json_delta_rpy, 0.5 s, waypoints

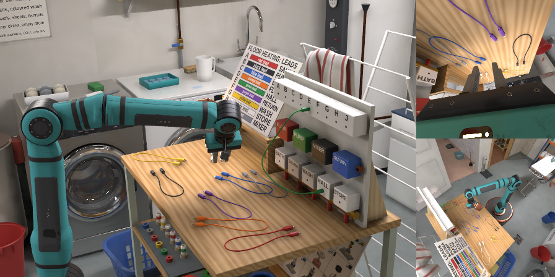R 615 -162 157, 20 49 -85, -93 36 -1, 29. Camera -379 -1627 932, 50 78 -37, 83 -56 -4

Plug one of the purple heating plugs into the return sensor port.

{"arm": {"position": {"x": -47.9, "y": 49.8, "z": -95.0}, "rotation": {"roll": 2.9, "pitch": -0.5, "yaw": 27.5}}}
